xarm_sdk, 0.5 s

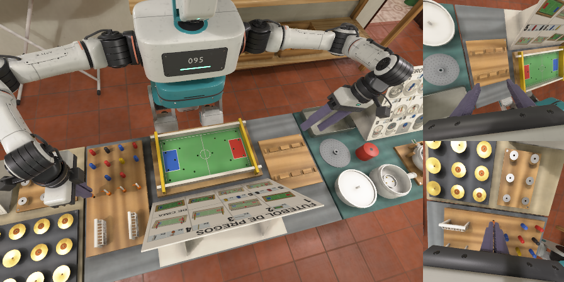R 438 -392 58, 0 1 -100, -100 1 0, 3. L 390 363 139, 0 -34 -94, 0 -94 34, 76. Base. Camera 672 -116 747, -43 18 -89, 23 97 8
right.set_servo_cartesian([438.1, -392.1, 58.2, -179.8, 0.3, -90.4])
right.set_gripper_position(23)
left.set_servo_cartesian([390.4, 363.3, 138.7, 160.3, -0.2, 0.2])
left.set_gripper_position(507)
base.move(0.0, 0.0, 0.0)

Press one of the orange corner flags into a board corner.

right.set_servo_cartesian([438.6, -392.4, 68.3, -179.8, 0.3, -90.4])
right.set_gripper_position(0)
